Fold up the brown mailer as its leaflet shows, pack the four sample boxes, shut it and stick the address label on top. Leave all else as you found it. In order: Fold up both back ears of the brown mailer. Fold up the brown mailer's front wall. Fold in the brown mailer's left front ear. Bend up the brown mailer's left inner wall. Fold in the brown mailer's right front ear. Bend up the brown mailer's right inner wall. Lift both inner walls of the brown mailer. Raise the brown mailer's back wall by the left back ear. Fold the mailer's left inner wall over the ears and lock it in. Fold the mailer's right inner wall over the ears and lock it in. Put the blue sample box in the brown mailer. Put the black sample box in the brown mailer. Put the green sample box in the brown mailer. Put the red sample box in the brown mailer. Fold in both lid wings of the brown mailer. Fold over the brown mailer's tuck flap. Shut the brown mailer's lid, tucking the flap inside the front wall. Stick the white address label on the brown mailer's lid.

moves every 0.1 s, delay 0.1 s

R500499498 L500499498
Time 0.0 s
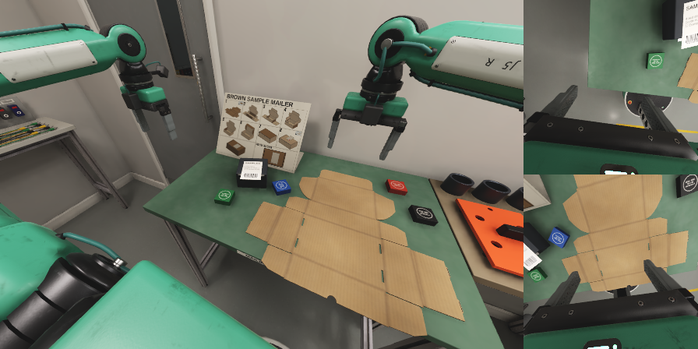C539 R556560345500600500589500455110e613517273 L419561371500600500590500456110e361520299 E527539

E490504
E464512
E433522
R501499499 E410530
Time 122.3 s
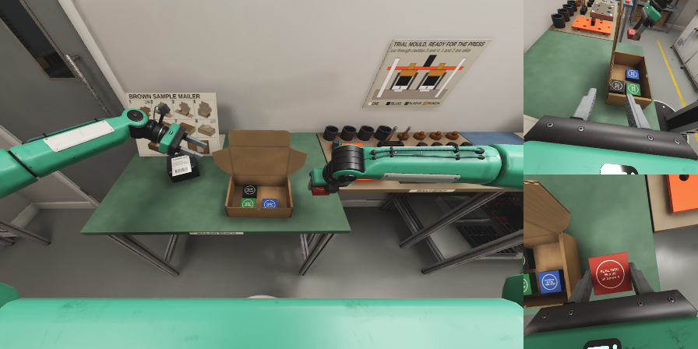C548 R546628348500593537600500502058e635556300 L443605371586551500499501400049e352566290 E500548

R445498517e448499544
R446498518501501500500e448500539
R447501517e447504534
R449507516500501501500e449510529
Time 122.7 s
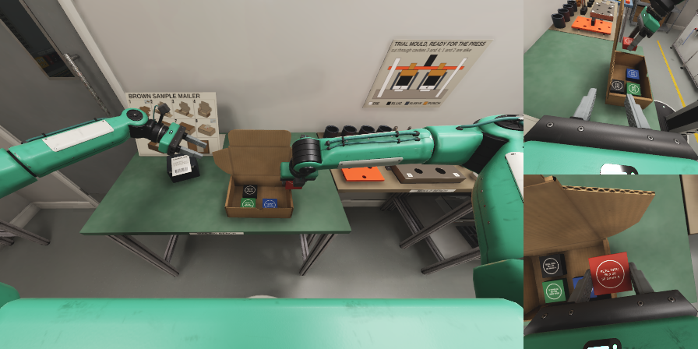C548 R523627355501593538600499500058e615556318 L443605371586551500499501400049e352566289 E500548

R459523514e458518521 Le502501503
R473539510e469526513
R487546504e482530506
R497544500e489527502
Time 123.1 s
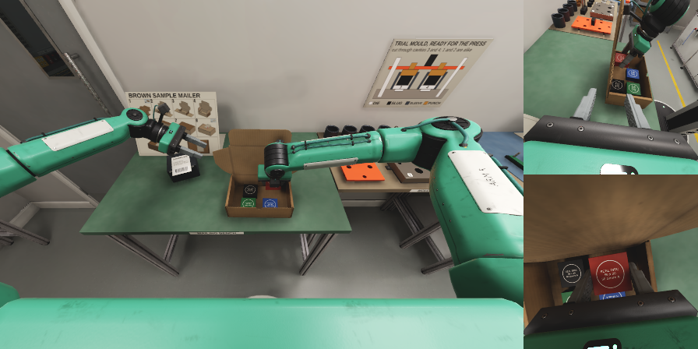C548 R507639360500593537600500499058e597562327 L444605371586551500499500400049e352565289 E500548

R502536499e494521500
R502525499501500500515
R502512499
hold
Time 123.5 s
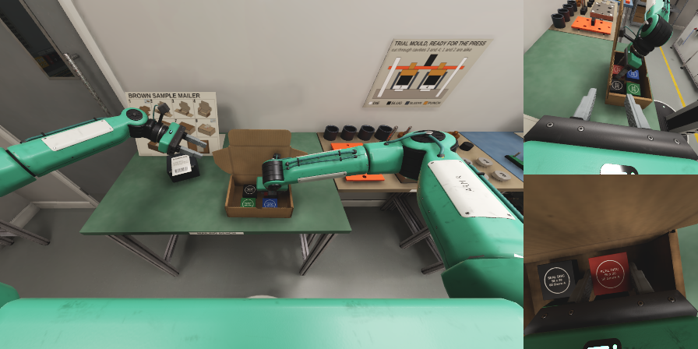C548 R507653360500593538600500499069e593571328 L443604371586551500499501400049e352565289 E500548

hold
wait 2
R501497499
R501484499
R501468499
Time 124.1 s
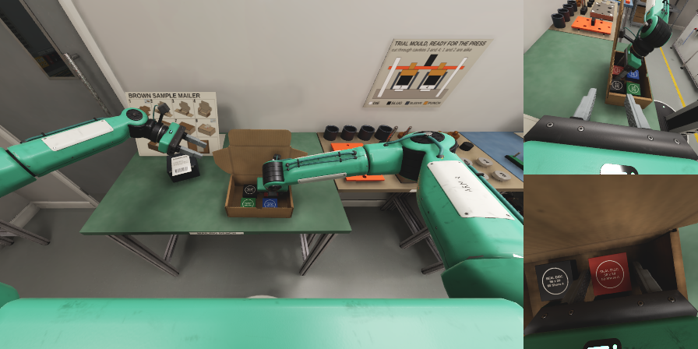C548 R507653360500593538600500499073e593571327 L443604371586551500499501400049e352565289 E500548

R501453499501498501500e506473500
R500447498501495502500
R499444499503490503500
R499445500505486505496e520472491
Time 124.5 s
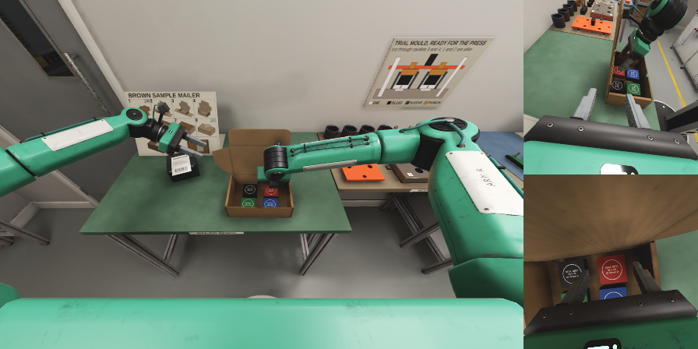C548 R507635360498592539600501503073e597561327 L443604371586551500499501400049e352565289 E500548

R504447498506483506500
R511450494506483506500
R525464487505483506500
R537478482506483506496
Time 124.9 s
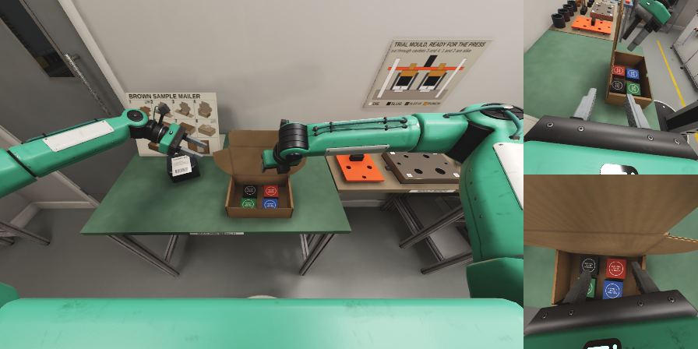C548 R508614359482588544596507526069e609551321 L443605371586551500499501400049e352565289 E500548

R545490478506482506500
R547496477506482506500e560507443
R547499478505483506500e553507439
R547498478505483506496e549508433
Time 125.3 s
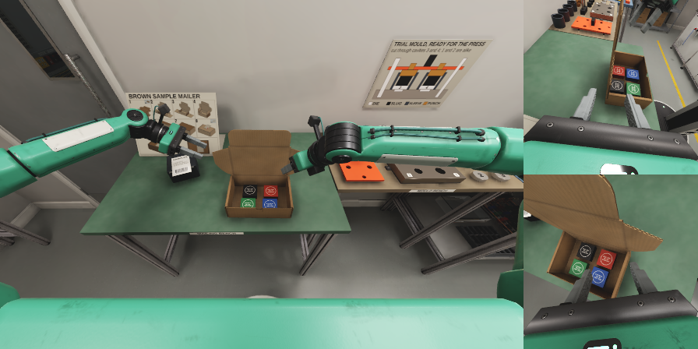C548 R525607351463582544586512550065e634552301 L443605371586551500499501400049e352565290 E500548

R546498477506483506500
R546499476506483506500
R546498476506482506500
R546497478506482506496
